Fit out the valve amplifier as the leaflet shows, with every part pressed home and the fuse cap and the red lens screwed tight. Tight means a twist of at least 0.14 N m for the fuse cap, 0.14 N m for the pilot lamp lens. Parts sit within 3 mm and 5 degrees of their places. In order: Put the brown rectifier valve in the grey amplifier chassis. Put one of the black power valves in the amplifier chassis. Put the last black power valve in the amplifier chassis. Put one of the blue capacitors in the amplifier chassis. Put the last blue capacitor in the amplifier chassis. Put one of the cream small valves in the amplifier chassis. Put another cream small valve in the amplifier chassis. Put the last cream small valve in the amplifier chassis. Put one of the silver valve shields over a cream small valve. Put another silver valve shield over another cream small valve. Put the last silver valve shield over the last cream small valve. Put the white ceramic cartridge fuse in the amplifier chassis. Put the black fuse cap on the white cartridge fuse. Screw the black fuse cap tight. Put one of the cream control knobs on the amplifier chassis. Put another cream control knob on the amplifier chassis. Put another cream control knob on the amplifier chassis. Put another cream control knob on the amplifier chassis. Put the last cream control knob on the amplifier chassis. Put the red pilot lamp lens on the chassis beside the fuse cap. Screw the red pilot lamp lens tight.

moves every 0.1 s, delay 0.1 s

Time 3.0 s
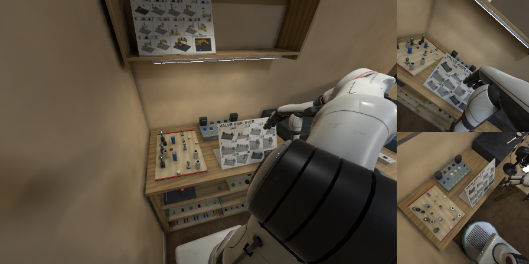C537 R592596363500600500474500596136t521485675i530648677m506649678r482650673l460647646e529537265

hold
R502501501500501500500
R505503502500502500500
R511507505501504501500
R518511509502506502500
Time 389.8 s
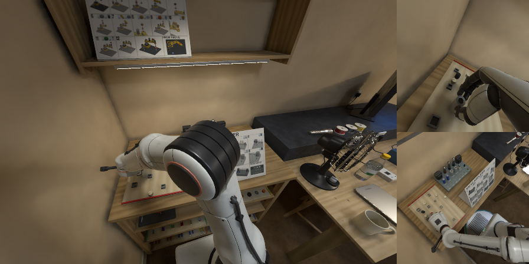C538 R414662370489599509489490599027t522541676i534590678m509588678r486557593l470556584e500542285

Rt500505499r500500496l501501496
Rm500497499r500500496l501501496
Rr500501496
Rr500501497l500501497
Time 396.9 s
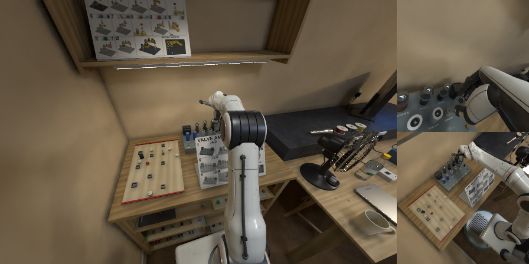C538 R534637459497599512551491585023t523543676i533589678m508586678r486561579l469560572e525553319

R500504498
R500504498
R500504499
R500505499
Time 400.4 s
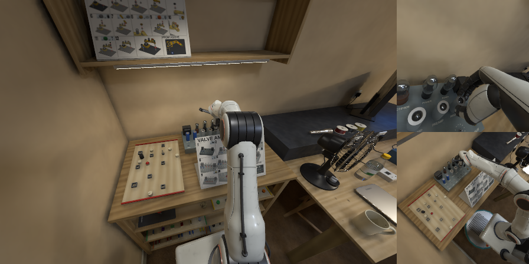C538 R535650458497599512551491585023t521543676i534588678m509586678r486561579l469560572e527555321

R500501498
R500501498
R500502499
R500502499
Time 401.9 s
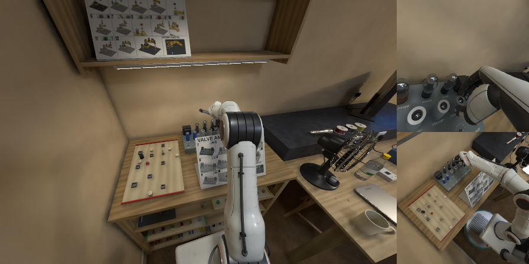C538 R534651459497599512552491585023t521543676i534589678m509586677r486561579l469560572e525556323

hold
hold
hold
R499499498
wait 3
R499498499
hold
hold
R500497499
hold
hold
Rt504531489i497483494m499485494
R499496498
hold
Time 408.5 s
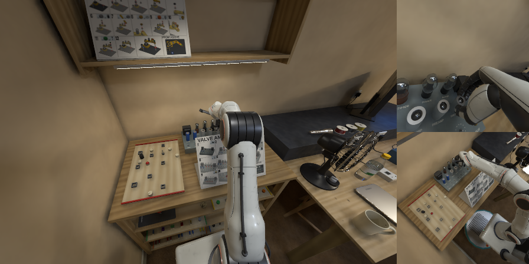C538 R536651458497599512551491585023t522544676i534589678m509586678r486561579l469560572e527555322

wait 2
R499499498
hold
R499499499499500500500
hold
R499499498500500500500
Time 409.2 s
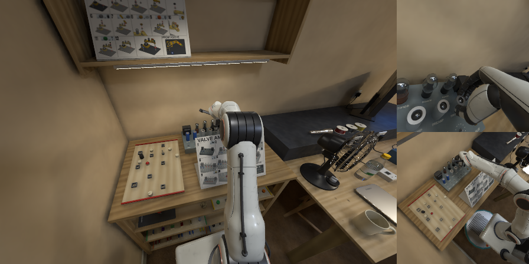C538 R536651458497599512551492585023t522544676i534589678m509586678r486561579l469560572e527555322

hold
hold
hold
R499498498
hold
Rt503530490i497482494
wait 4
R499497499
hold
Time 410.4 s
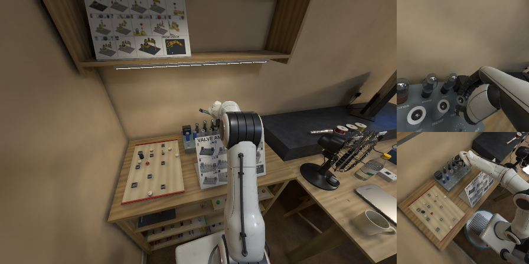C538 R534651458497599512551492585023t522544676i534589678m509587678r486561579l469560572e525555322

hold
hold
hold
hold
R500499499
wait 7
R500499499t502521494i498487496m500490496
Rt500506499i499496499m500497499
Rt500499500i500501500m500501500
Rt500499500i500502500m500501500
Rt500499500i500502500m500502500
Rt500498500i500502500m500502500
Rt500497500i500503500m500504500
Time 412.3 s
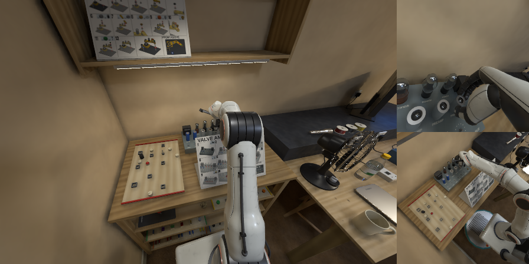C538 R534651459497599512551492585028t522541677i534592678m509589678r486561579l469560572e525556323

hold
Ri500501500m500503500r500499502l500499502
Rm500502500l500500504
Rr500497508l501498505
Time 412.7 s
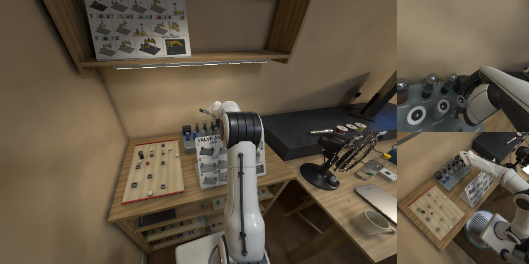C538 R534651459497599512551492585034t522538677i534594678m509593678r486560580l468559573e525556323

Rr500498505l502497508
R500498499r500496506l501498505
R500495499r500497505l500500504
R499490498t499500500l500500502
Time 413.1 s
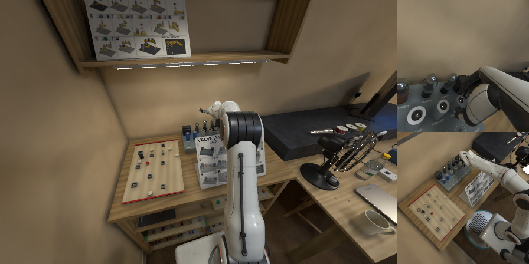C538 R534651459497599512551492585034t522538677i534594678m509594678r486557588l469556581e525556323

R499484498r500500503l500500502
R499480497500501500500r500501502
R497477493499503500500r500501502l501499502
R494476490498505499500r500501502
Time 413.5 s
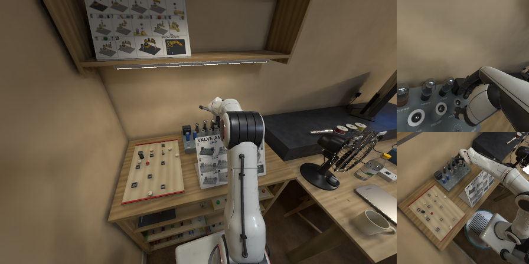C538 R534644458497599512553492585034t521538677i534594678m509594678r486556592l469557583e525554321

R492478488497505499500
R493482489497505499500
R495489491498504499500
R497493495
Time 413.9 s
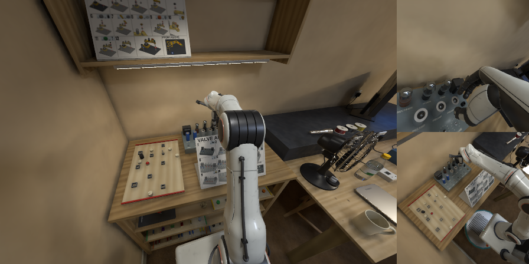C538 R531636453499600509559493581034t521538677i534594678m509594678r486557593l470556584e523551317

R499497497499501500500
hold
hold
hold
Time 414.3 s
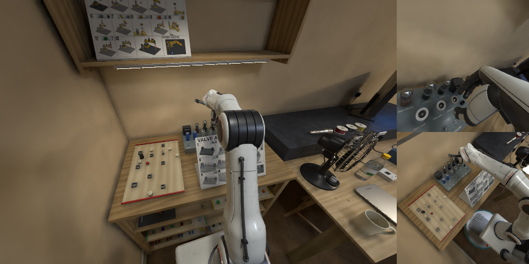C538 R530635453499600508560494580034t521538677i534594678m509594678r486557593l470556584e523551317

hold
Rt500498500i499504501m500499499
Rt500486503i498518504m499486489
Rt500467503i495534503m498473465
Rt501459500i492540499m499473445
Rt501462496i493535495m500484446
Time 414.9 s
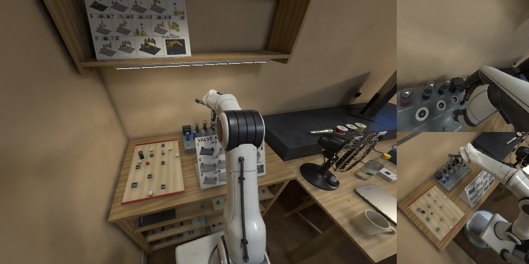C538 R530635452499600508560494580051t521523680i532613682m508577663r486557593l470556584e523551317

Rt500476495m502495466
Ri495509497m502499485
Rt500496499m501500494
hold
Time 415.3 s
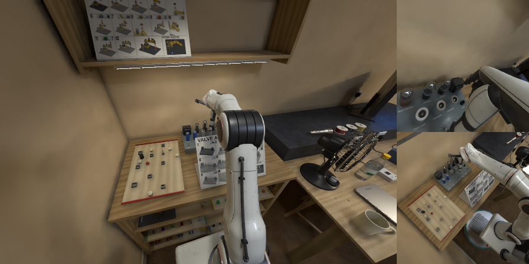C538 R530635452499600508560494580097t521486676i525647677m508562609r486557593l470556584e523551317

Rt500503501i499499500
R498499497t500512502i500494502
R495499494500501500500t500516502i500489502
R488498489499502500500t500513500i500485501
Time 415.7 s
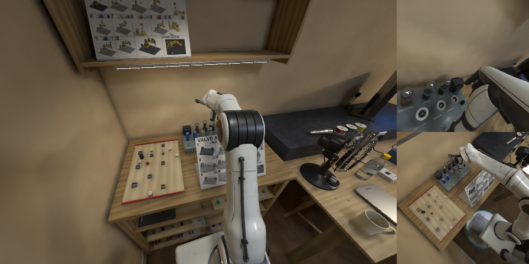C538 R530635452499600508560494580095t521488676i521647677m509562605r486557593l470556584e523551317

R479499483498503500500t500509499i500488500
R471499477498505500500t500509499i500490499
R467498473498506499500t500513500i500489500
R466498472498505499500t500515500i500488500
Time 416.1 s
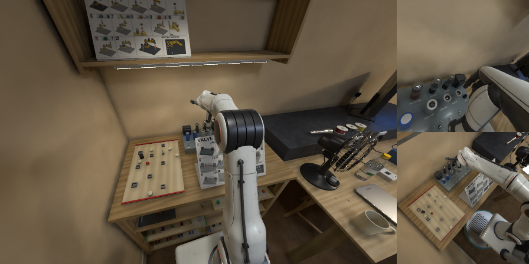C538 R522635445499600506564496577070t522504676i521630678m509562605r486557593l470556584e520549313

R465499472497505500500t500513500i500487500
R463501476497505500500t500510500i500488500
R460503481497504500500t500509500i500488500
R457505485498503500500t500509500i500488500
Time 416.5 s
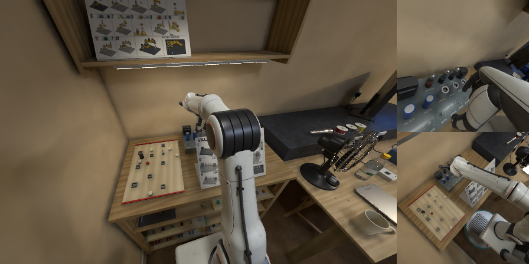C538 R508635433501600504570497571045t522521676i521613678m509562605r486557593l470556584e516546307

R457506487498502500500t500509500i500488500
R457506488498502501500t500509500i500488500
R457507489499502501500t500509500i500488500
R457507489499502500500t500510500i500490500
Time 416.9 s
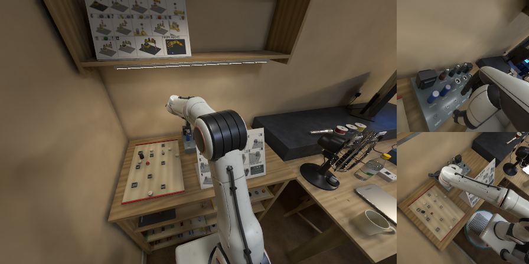C538 R492637428501600502572497569029t522530676i522600678m509562605r486557593l470556584e509548308

R458506488499502500500t500510500i500495500
R457505488499502501500t500501499i500496499
R457505488499503501500t501511497i502486496m500500497r500501497l500500498
R458506488t500502500i500499500m499500500r500501500l500500501
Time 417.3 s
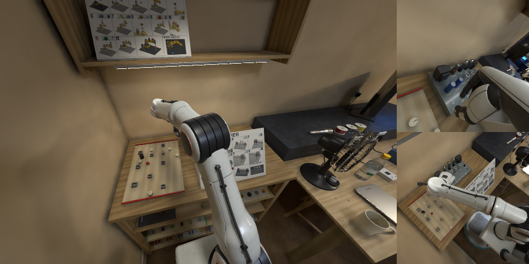C538 R470640423501600502575498566012t522542676i522589678m509562605r486557593l470556584e501552310

R459509489499502501500t500506499i500495499m500500499r500500499l500500499
R461513491t501513497i502489497m500500497r500501497l500501497
R461519492t499498501i499502501m500500501r500500501l501500500
R463523493t500503500i500499500m500500499r499500500l501500500
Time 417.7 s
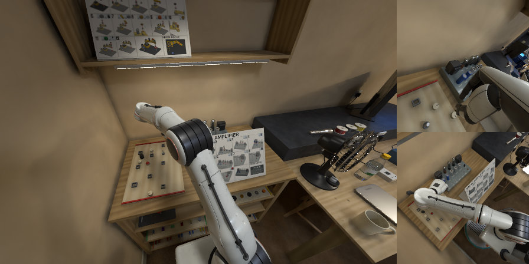C538 R452645419501600501578499563000t522550674i523579676m509562603r486557591l470556583e492558313

R465524494t499491503i498512503m500500503r500500503l500500502
R471524496r500500502l500500501
R480524497
R490520498
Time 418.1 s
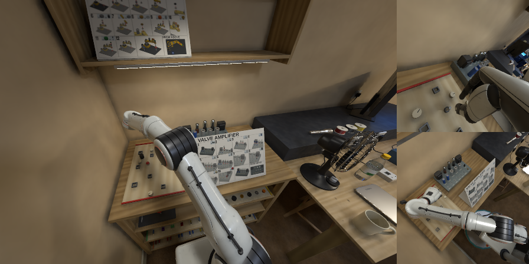C538 R437655416501600500577499563006t522547676i522586678m509562605r486557593l470556584e482567316

R497515499
R501507500
R502502499
hold
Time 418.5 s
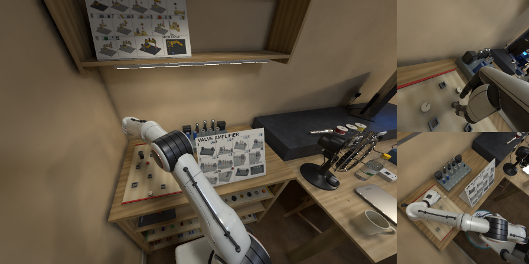C538 R434663416501600500577499563008t521545677i522587678m509562605r486557594l470556584e480571317

hold
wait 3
R502499500
hold
hold
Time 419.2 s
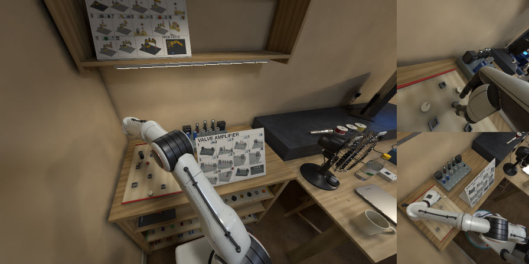C538 R434663416500600500577499563008t521545677i522587678m509562605r486557594l470556584e480570317

hold
R502500500
R503502500
R503506500499500500500
R503508500
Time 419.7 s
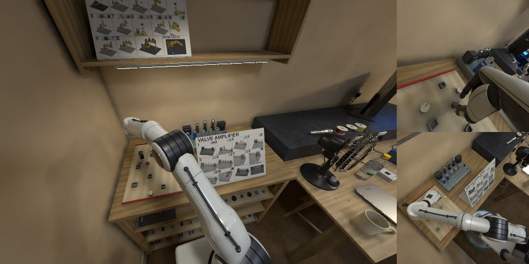C538 R434664416500600500577500563008t521545677i522587678m509562605r486557594l470556584e480570317

R503509500
R502508500
R501506500
R501504500
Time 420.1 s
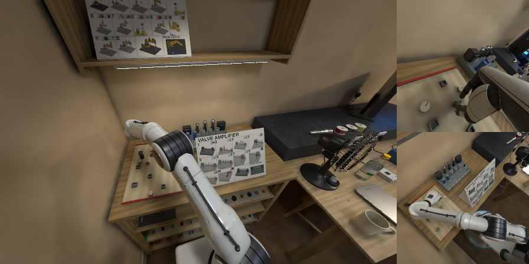C538 R435668416500600499577500563008t521545677i522587678m509562605r486557594l470556584e480572319

hold
hold
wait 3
R501499499t500506500i500496500
hold
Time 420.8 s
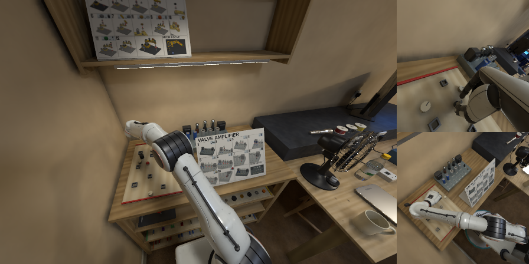C538 R435669417500600500577500563008t521545677i522587678m509562605r486557594l470556584e479572319

Rt500506500i501495500
Rt500505500i501495500
Rt500505500
Rt500505500i500495500
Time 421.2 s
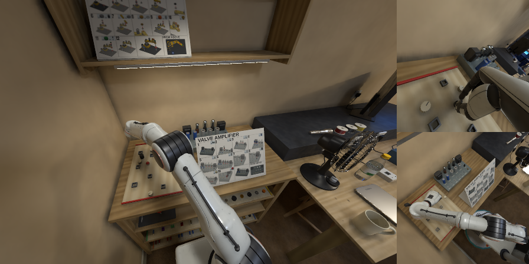C538 R435669416500600500577500563000t522552677i523582678m509562605r486557594l470556584e479572319

Rt500502499i500498499r500500499
Rt500503498i500496498m500500497r500500496l500500497
Rm500500495
Rt500506499i501495499r500500496l501500496
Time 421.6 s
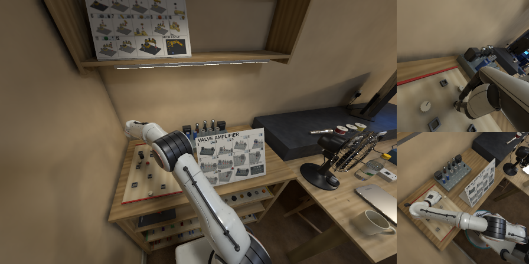C538 R435669416500600500577500563000t521553677i523581678m509562605r486557593l470556584e479572319

Rm500500496r500501497l501501497
hold
Rm500500497r499501497l500501498
hold
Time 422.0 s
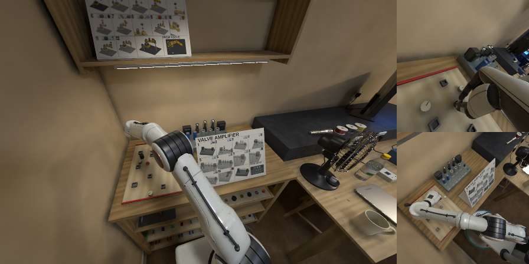C538 R435669416500600500577500563000t521553677i523580678m509562599r486558588l470556580e479572319

hold
R501498499t501509497i501491497
R501497499t501515495i502485495m500501498r500501498l501500499
R501495500t502519493i503482493m500500496r500501497l500501497
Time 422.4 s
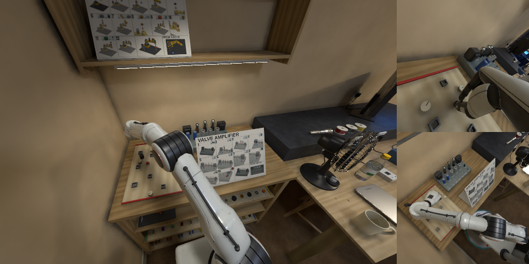C538 R435669416500600500577500563000t521554677i523580678m509562597r486558586l469557578e479572319

R501493500m500500496r500501496
R501490499i503482494m500500496r500501496l500501497
R502487499m500501496r500501497l500501497
R507481500r500502498
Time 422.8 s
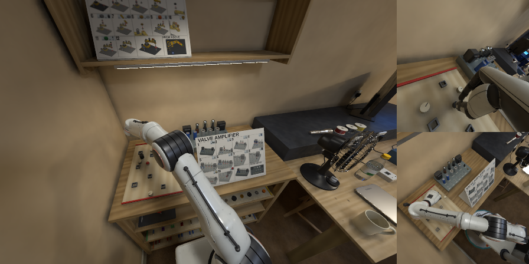C538 R435666416500600500577500564000t521555676i523580678m509563592r486559582l469559574e480571318

R514476501
R525475501
R535476502
R541477504500501499500i503482493m500501499r499501499
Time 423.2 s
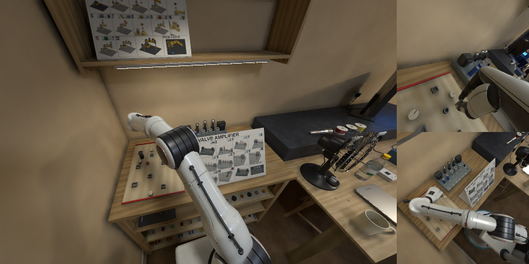C538 R442656417500600500577500564000t521555676i523580679m509563590r486561580l469559573e484566316

R542478504
R541481505
R542484506
R544489508
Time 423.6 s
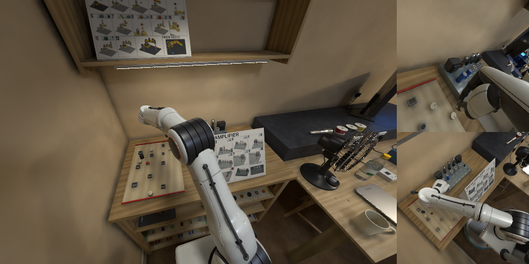C538 R460648419501600500578500563000t521554677i523579678m509565590r485561580l468559573e494557313

R545493509
R545495509
R546495509
R546495509
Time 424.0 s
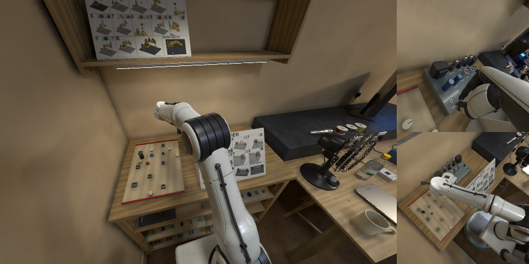C538 R479645423501600499578500563000t521554677i523579678m509565590r485561580l468559573e503552311

R545495509
R544494509
R544494509
R545495509
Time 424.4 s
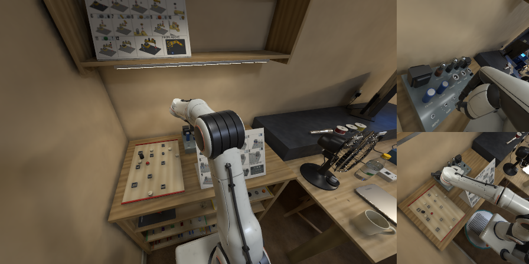C538 R498643428501600499578500563000t521554677i523579678m509565590r485561580l468559573e510549310

R545496510
R545497512
R544498514501500500500
R544500516
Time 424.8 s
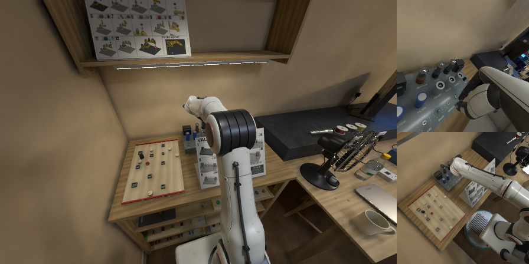C538 R518642433501600499578500563000t521554677i523579678m509565590r485561580l468559573e517549311

R542501517
R541502517
R541502517
R541501518
